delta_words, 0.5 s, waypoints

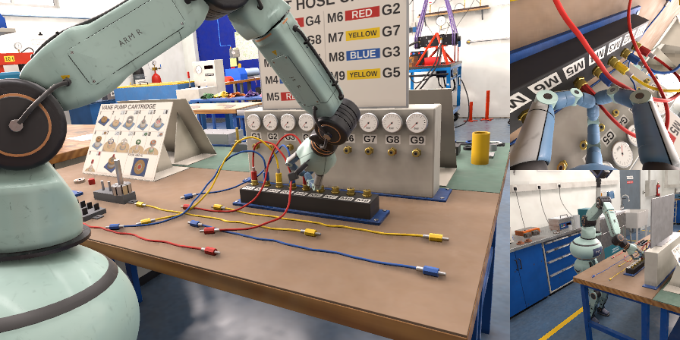R 104 289 1019, -21 63 75, -20 -77 60, 3, tips 0 -8 129, 9 3 133, -10 2 133. Base. Camera 1179, -2 25 97, 100 9 0

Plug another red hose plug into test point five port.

R near 1 tipaway 0 open 16t500490504i507506500m494507500 B500500500
